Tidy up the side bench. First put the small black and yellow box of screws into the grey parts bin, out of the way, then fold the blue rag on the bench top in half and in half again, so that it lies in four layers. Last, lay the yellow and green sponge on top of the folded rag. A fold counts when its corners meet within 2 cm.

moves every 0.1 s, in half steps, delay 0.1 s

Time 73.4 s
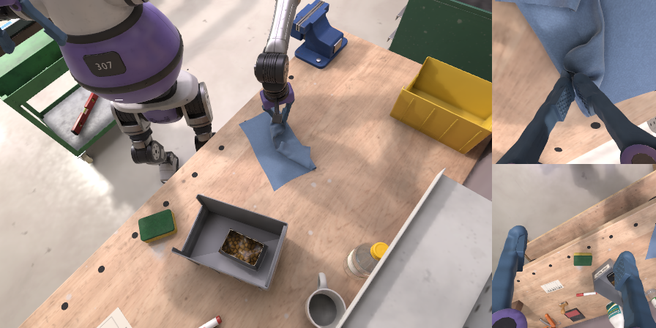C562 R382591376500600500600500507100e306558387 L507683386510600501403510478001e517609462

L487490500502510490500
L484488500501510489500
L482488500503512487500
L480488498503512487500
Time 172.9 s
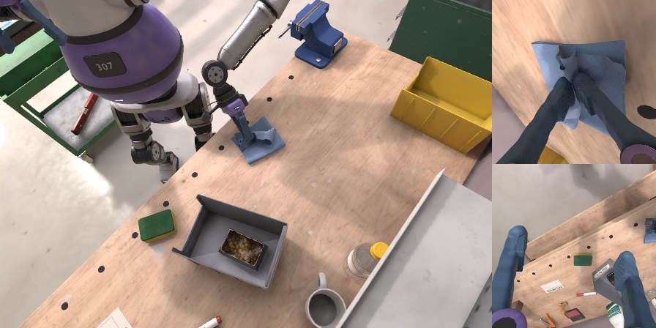C562 R382591376500600500600500507100e306559387 L482687373534579450454561565001e516611449

L500500494499498498500
hold
hold
hold
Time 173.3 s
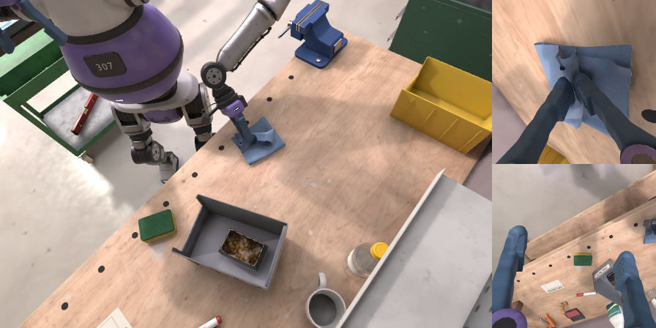C562 R382591376500600500600500507100e306559387 L482687372536579449454562564001e516611448

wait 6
L500500503
hold
L501500502
L501500502500500500514
L501500502500500500508
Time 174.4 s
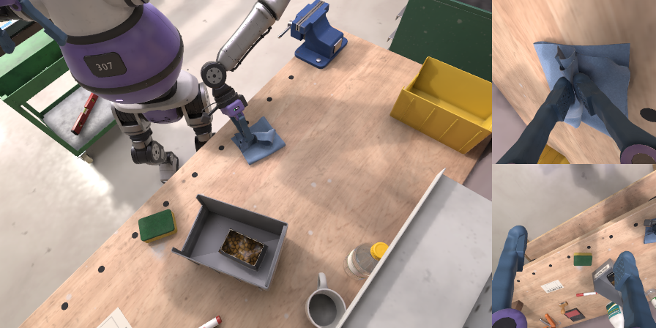C562 R382591376500600500600500507100e306559387 L482687372536579449454562564001e516611449

hold
hold
hold
hold
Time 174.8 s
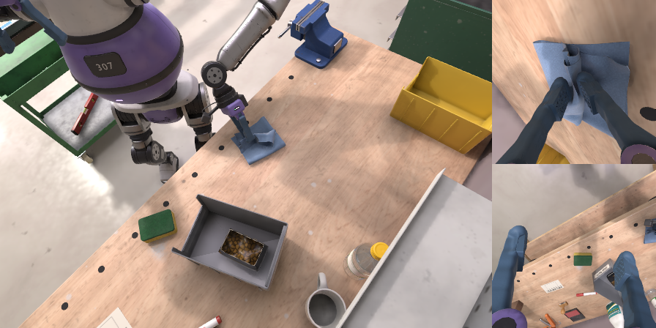C562 R382591376500600500600500507100e306559387 L482687372536579449454562564009e516611449

L500500500500500500513
L498494504
L496486508501500502523
L494482515507500505500
L493482519509500508504
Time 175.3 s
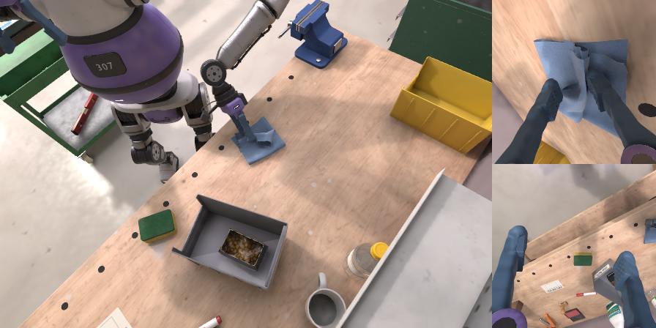C562 R382591376500600500600500507100e306559387 L482685374535579450453561564032e517610452

L491480521511500509500
L490478522515500511500
L488476520517500511500
L484472516517498511504
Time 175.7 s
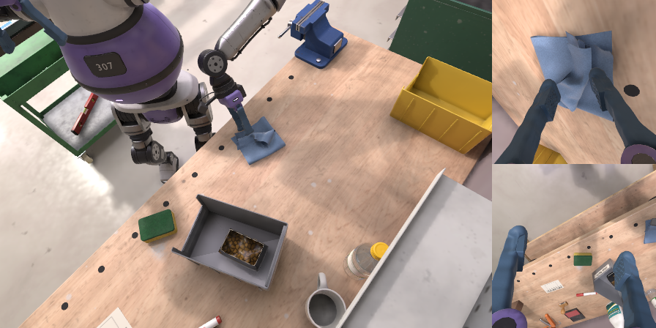C562 R382591376500600500600500507100e306559387 L480680378528586459449550570036e517610457

L484466509519498513500
L483462501519500513500
L481462495519500513500
L479464491519500513500
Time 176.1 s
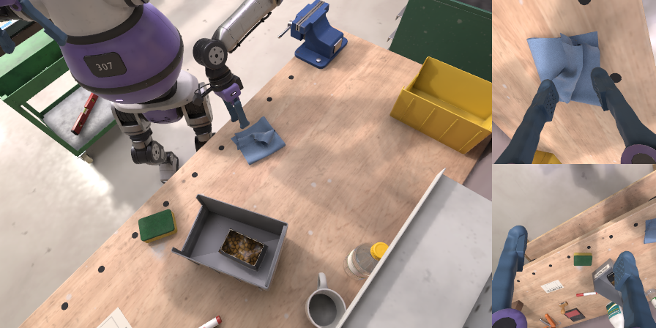C562 R382591376500600500600500507100e306559387 L476672380520594471445535576040e517608454

L480466488516500513500
L481470487515500511500
L486480486512500508500
L490488488508500506500
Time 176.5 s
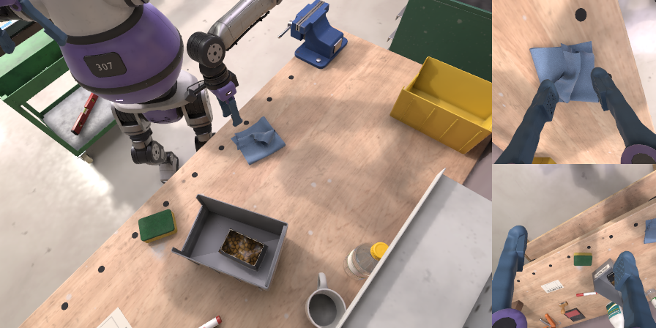C562 R382591376500600500600500507100e307559387 L472665377511598483442520579040e516605447

L495494494
hold
hold
L503500497503502500500
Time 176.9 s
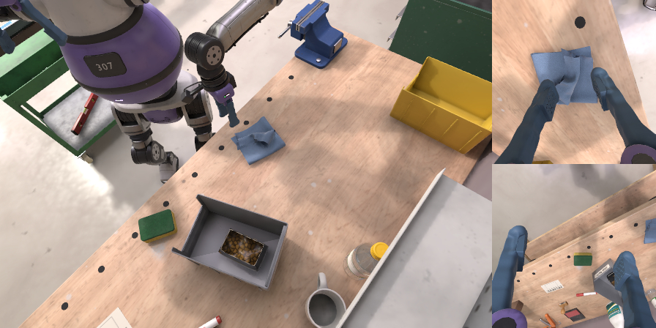C562 R382591376500600500600500507100e306559387 L471664376509598485442517579040e516605446

L509500495507504502504
L516500491509504505500
L524500491512506505500
L531502487516510507500e497490490
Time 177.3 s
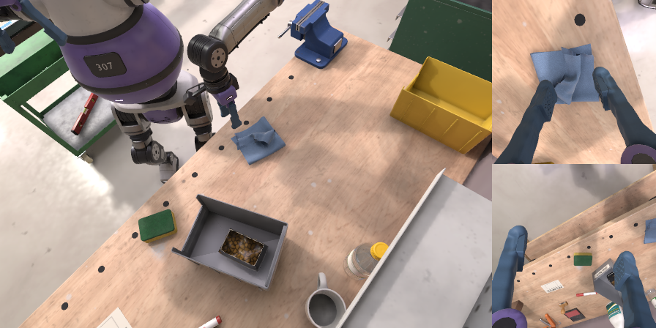C562 R382591376500600500600500507100e306559387 L473664375506599491444511582044e516604445

L535502486518512509500
L540504485521512509500
L541508487523512509504
L547512487525514511500
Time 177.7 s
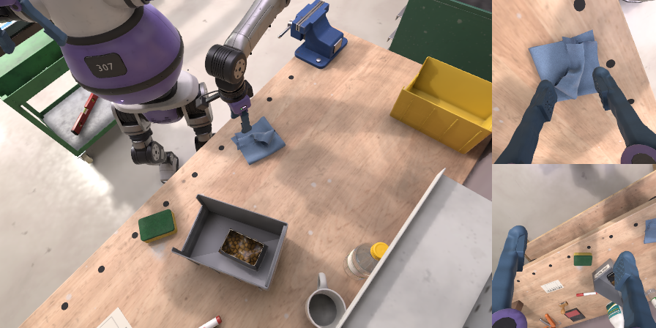C562 R382591376500600500600500507100e307559387 L482665372499600506451495587044e514603440

L548514489526516512500
L543516490527516511500
L539518491526516509500
L533518493523514509500
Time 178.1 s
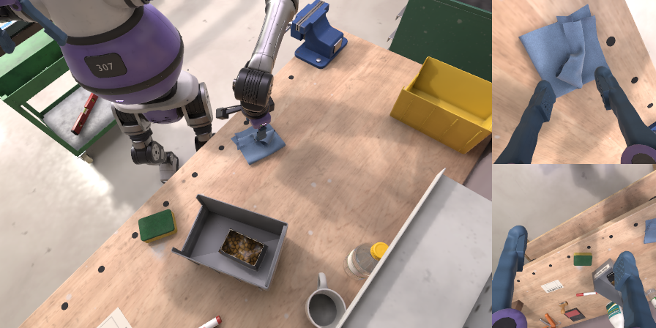C562 R383591376500600500600500507100e307559387 L492668369492596527463472589048e511603431

L526520497522514510500
L519522497522514510500
L513524497519512507500
L507520499517510504500
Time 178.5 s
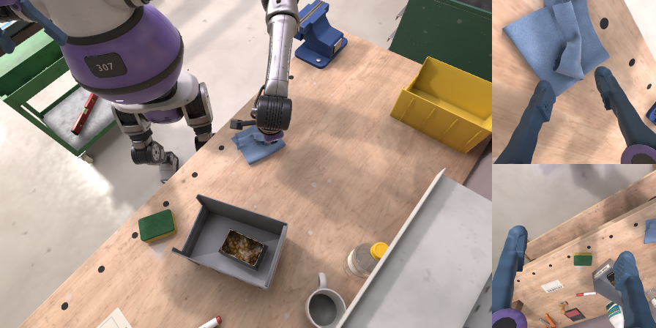C562 R383591376500600500600500507100e307559387 L497672368488589544476454586048e507605421

L504516502514508504500
L504510502509506505500
L503506500505504503500
hold
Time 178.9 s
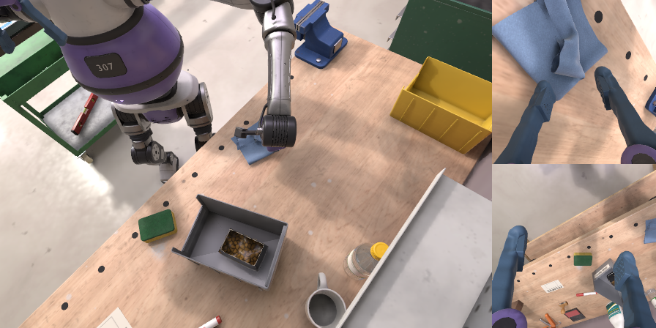C562 R382591376500600500600500507100e307559387 L498676368487584553482446582048e504607416

hold
hold
L492504499500502500500
L486512502
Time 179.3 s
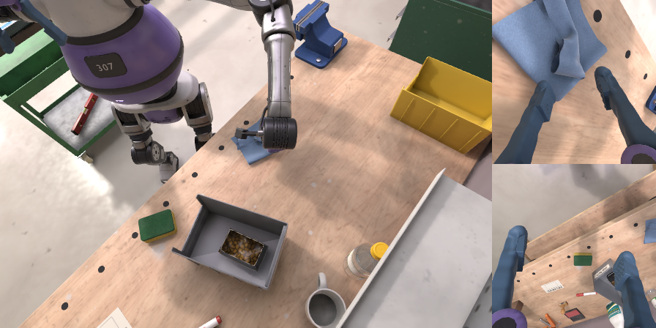C562 R382591376500600500600500507100e307559387 L497676368488584553483445582048e504607416

L488518507500504500500
L497520513500504500500
L500520513500504500500
L503520510500504500500
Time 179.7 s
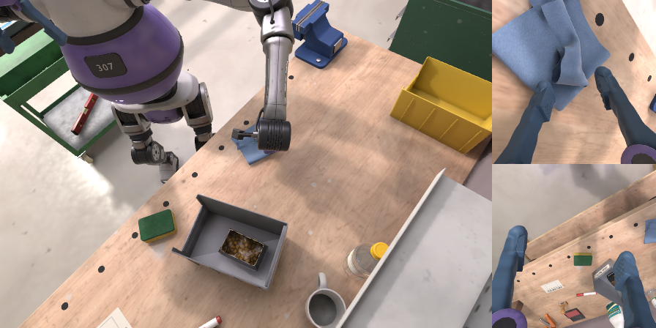C562 R382591376500600500600500507100e307559387 L496680370489584554486445582048e504608417

L501518507
L500512506
L500506506
L501502507
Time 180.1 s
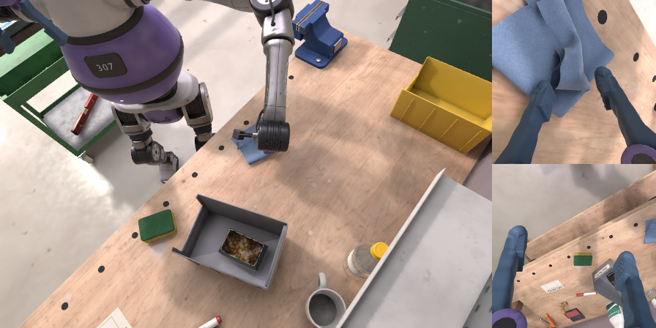C562 R382591376500600500600500507100e307559387 L496683371490584554487445583048e505609417

L499500508
L499496508
L498492510
L499490511e506488510
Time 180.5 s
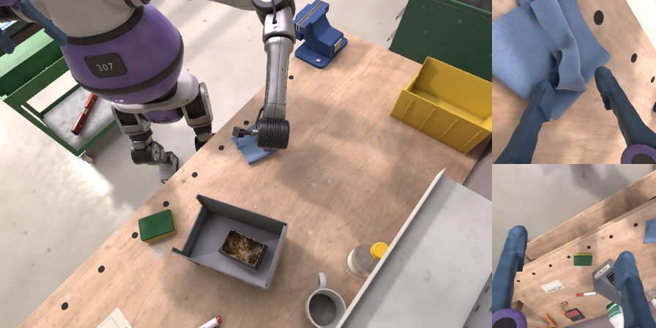C562 R382591376500600500600500507100e307559387 L496682373490584554487445583048e506609419

L500486513
L500486513
L500488516
L499488517
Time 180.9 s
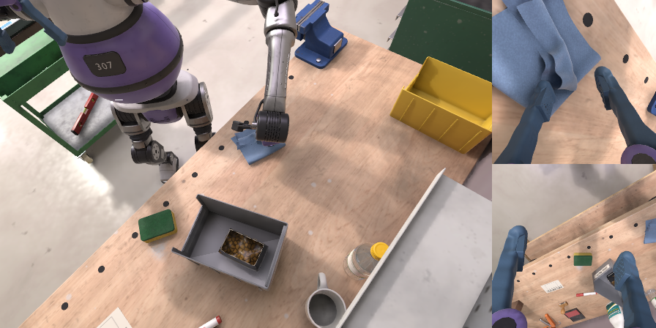C562 R382591376500600500600500507100e306558387 L496680377490584554487445583048e508607423

L497490518
L500494518
L500498516
L499500511
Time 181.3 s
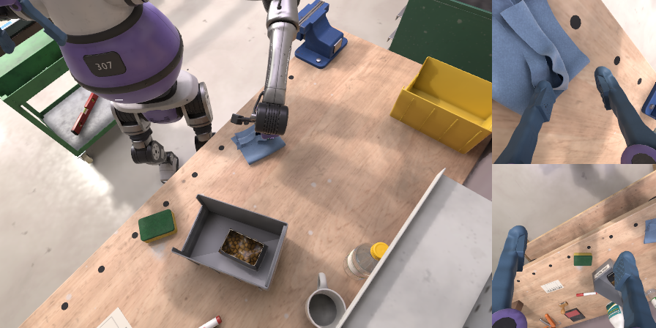C562 R382591376500600500600500507100e306558387 L495678381490584554487445583048e510606427

L500500506
hold
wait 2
L499496498
L500492497
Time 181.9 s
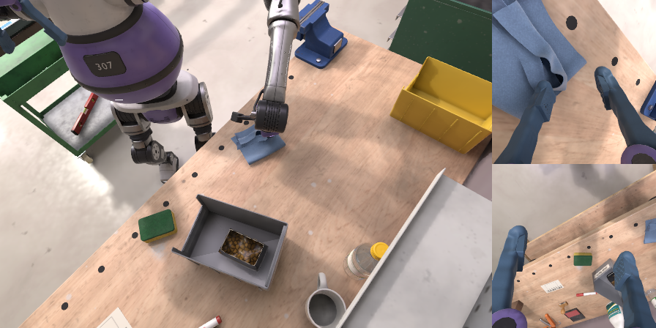C562 R382591376500600500600500507100e306558387 L495678381490584554487445583048e510606427

L502492490503500500500
L504492483508500501500
L505496478510498502500
L505500475508494501500
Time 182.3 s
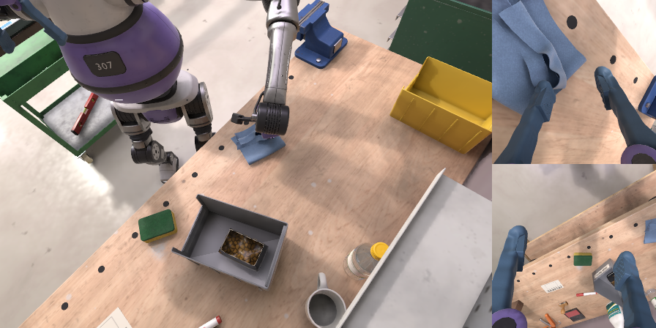C562 R382591376500600500600500507100e306558387 L496676378488581558487441580048e508606422

L506504479506492500500
L506506485504494502500
L501504492503498500500
L500502497
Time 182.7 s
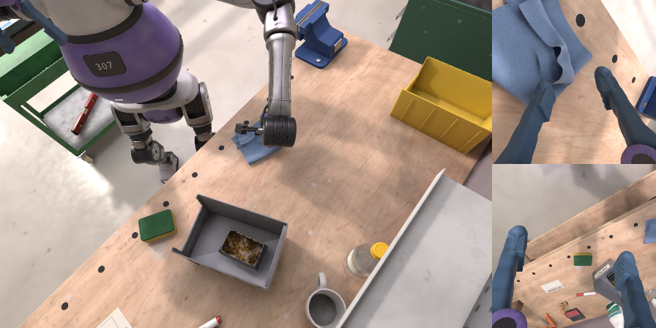C562 R383591376500600500600500507100e306558387 L497677374485579560484438577048e505608417

hold
hold
hold
L499508498
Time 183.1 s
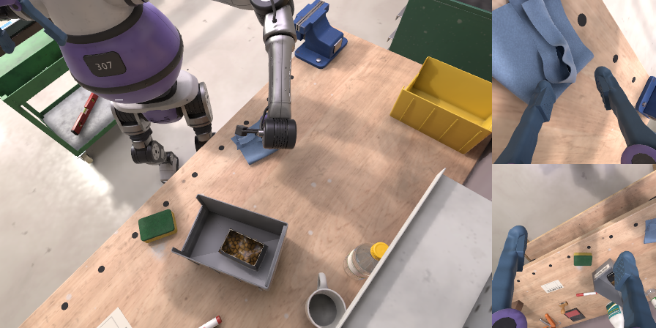C562 R382591376500600500600500507100e306558387 L497677374486579560483438577048e505608417

L497516497
L495520497
L495520497
L496520498
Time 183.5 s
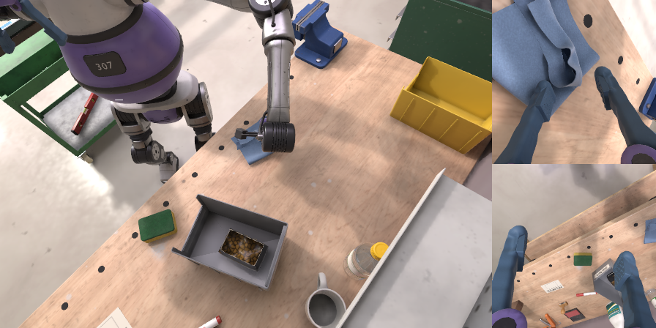C562 R382591376500600500600500507100e306558387 L496681374486579560483438577048e504610416

L494518500
L495512504
L496506508
L496502511
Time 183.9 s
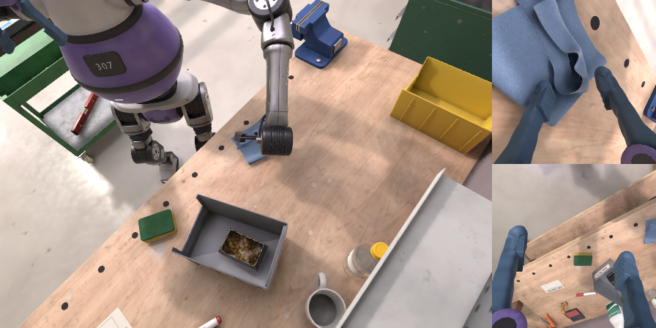C562 R382591376500600500600500507100e306558387 L495684374486579560483438577048e504611416

L496500514
L496500517
L494502518
L494500518
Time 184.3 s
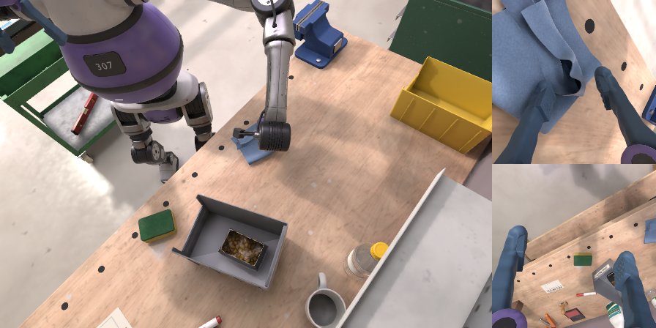C562 R382591376500600500600500507100e306558387 L494684378486579560483438577048e506610419

L496500517
L494498515
L496498517
L496496517
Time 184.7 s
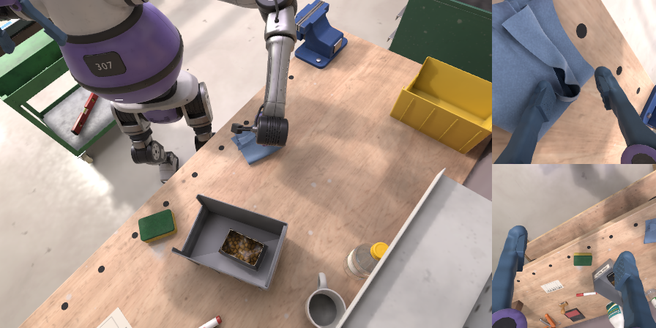C562 R382591376500600500600500507100e306558387 L493684382486579560483438577048e508610423

L496496517
L496496514
L498496510
L500496506
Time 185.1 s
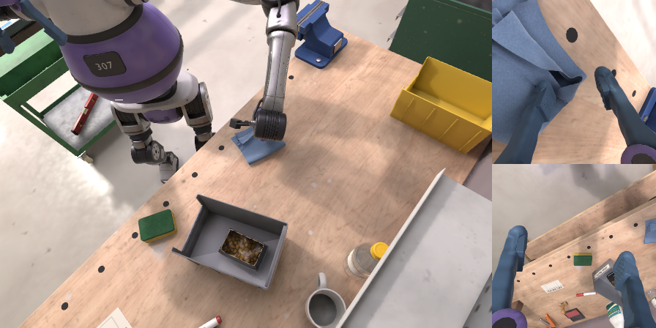C562 R382591376500600500600500507100e306558387 L492683385486579560483438577048e509609426

hold
L500500500
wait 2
L498502504e502494499
L496502508
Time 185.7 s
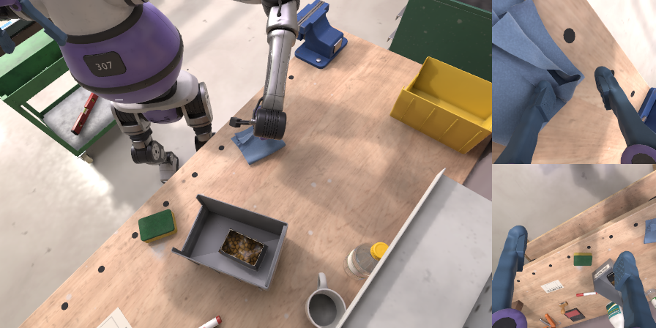C562 R382591376500600500600500507100e306559387 L492683385486579560483438577048e509609426

L495502512498498501500
L493504516497496500500
L493502519
L491500521497498500500
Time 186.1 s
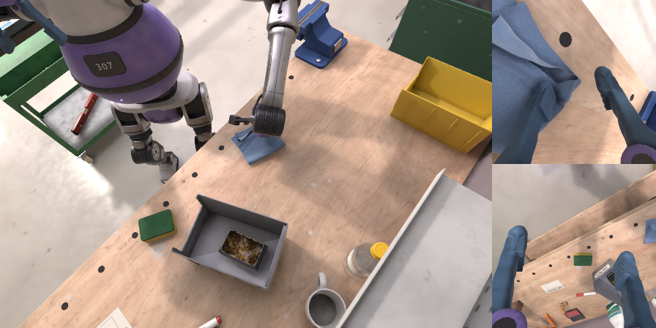C562 R383591376500600500600500507100e306559387 L491684388485579559482439577048e511609429

L493500519496496498500
L494500518496496498500
L493500516497496500500
L495500512497496500500
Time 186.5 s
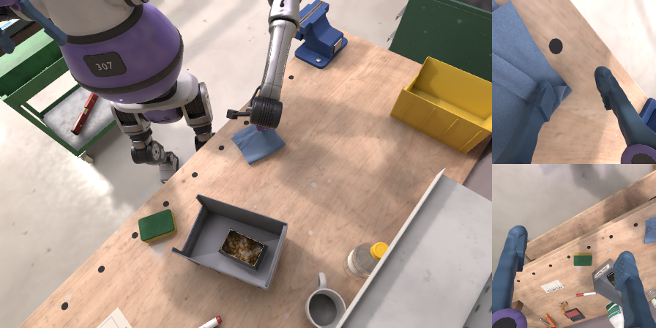C562 R382591376500600500600500507100e306559387 L489684392484581556480442579048e513608435

L496500508497496500500
L497500505497496500500
hold
hold
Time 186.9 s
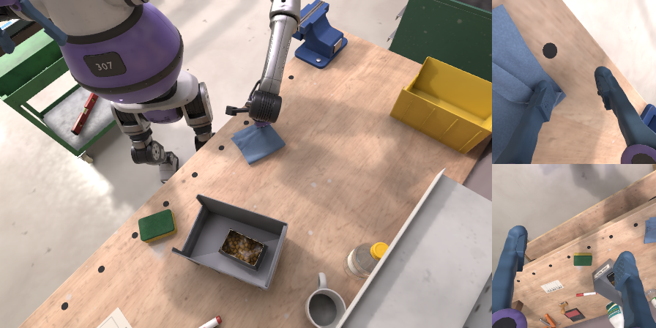C562 R382591376500600500600500507100e306559387 L488684394483582554477443579048e514608437

hold
L501496502
L501490502
L502486499496496498500
L503482497490492498500
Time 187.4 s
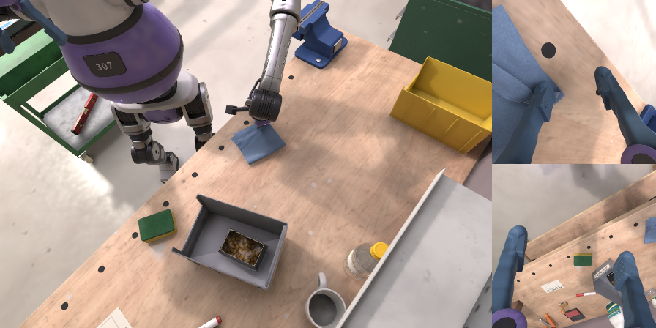C562 R382591376500600500600500507100e306559387 L489682394483583554477444579048e514608439

L506482495489488496500
L511484491489484496500
L514490488489482496500
L517496489488482495500
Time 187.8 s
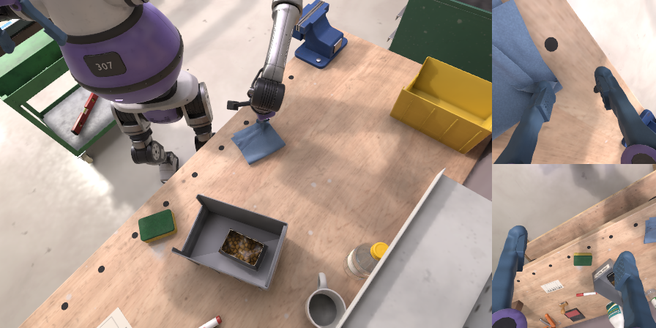C562 R382591376500600500600500507100e306559387 L490679393480587544467451581048e516608445

L515502490491486495500
L513504494495490497500
L509504495
L503502497500498500500
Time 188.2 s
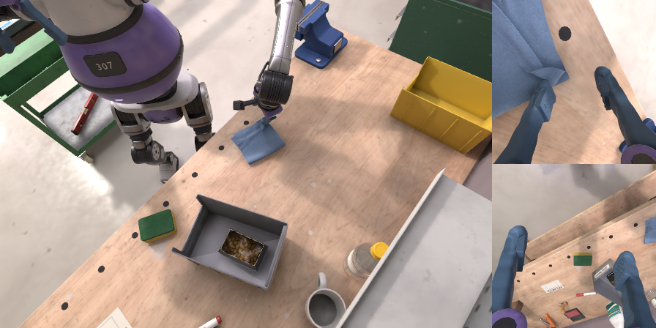C562 R382591376500600500600500507100e306559387 L494679391479590537457457580048e516608447

hold
hold
L496498498497500500497
L492498496495500497491
